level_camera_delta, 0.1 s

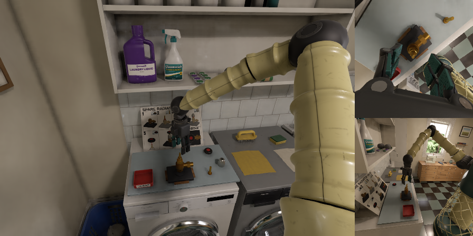R 17 546 683, 2 100 2, 62 0 -78, 62. Camera 760, 0 49 87, 100 0 0

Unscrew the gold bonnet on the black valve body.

R495513498499501501500
